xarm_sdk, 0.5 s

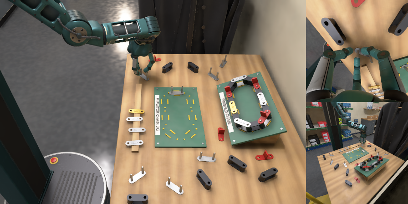R 433 288 29, 0 0 -100, 65 -76 0, 24, tips 0 -21 152, 18 10 152, -18 10 153. Base. Camera 561 -631 752, -6 71 -70, 100 8 1
arm.set_servo_cartesian([432.6, 287.5, 29.0, 179.8, 0.1, 40.8])
arm.set_gripper_position(141)
arm.move_thumb(0.0, -20.5, 152.2)
arm.move_index(18.0, 10.4, 152.1)
arm.move_middle(-17.6, 10.1, 152.7)
base.move(0.0, 0.0, 0.0)

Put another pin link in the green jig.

arm.set_servo_cartesian([432.5, 287.5, 29.0, 179.8, 0.1, 40.8])
arm.set_gripper_position(49)
arm.move_thumb(0.0, -13.1, 152.2)
arm.move_index(11.1, 6.7, 152.2)
arm.move_middle(-8.8, 5.0, 152.3)
